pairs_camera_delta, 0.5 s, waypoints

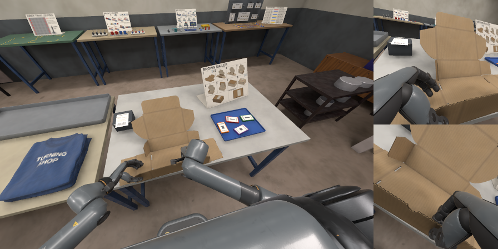R -4 198 638, 0 82 57, -23 -55 80, 0, tips 16 36 122, 24 49 124, 6 51 123, -13 53 119. L -227 228 604, 68 33 65, 27 71 -64, 52, tips 16 -13 123, 27 -81 124, 6 -81 124, -16 -81 121. Base. Head -14 49. Camera 1460, 0 -66 -75

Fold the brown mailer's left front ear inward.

R: position x=+0 y=+5 z=+5 rotation rx=-0.3 ry=+0.3 rz=+0.1 thumb thumb_x=+5 thumb_y=+30 thumb_z=-14 index index_x=-2 index_y=-25 index_z=-15 middle middle_x=+0 middle_y=-3 middle_z=-1 ring ring_x=+0 ring_y=+0 ring_z=+0 | L: position x=+39 y=-41 z=+38 rotation rx=-0.2 ry=+0.0 rz=+0.0 grip=-1 thumb thumb_x=+1 thumb_y=+0 thumb_z=+0 index index_x=+0 index_y=-1 index_z=+0 middle middle_x=+0 middle_y=+0 middle_z=+0 ring ring_x=+0 ring_y=+0 ring_z=+0 | base forward=+0 left=+0 turn_left=+0.0 | head pan=-0.1 tilt=+0.0
